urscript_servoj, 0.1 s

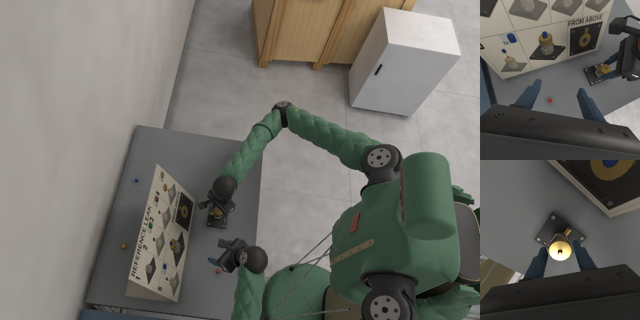R joints 50 43 -65 124 -116 101 18, 600 -133 923, 0 0 -100, 80 -60 0, 49. L joints 54 47 -67 142 -140 85 56, 572 72 1036, 52 -28 -81, -48 -88 0, 70. Torso joints 757. Camera 603 524 2388, -3 -53 -85, -98 -16 13
servoj([0.8810, 0.7570, -1.1345, 2.1557, -2.0234, 1.7658, 0.3189]) # right
rq_move(140) # right
servoj([0.9442, 0.8176, -1.1738, 2.4752, -2.4399, 1.4886, 0.9784]) # left
rq_move(94) # left
set_torso([0.757])

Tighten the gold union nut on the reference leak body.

servoj([0.9393, 0.7723, -1.2017, 2.1545, -1.9964, 1.7255, -0.1655]) # right
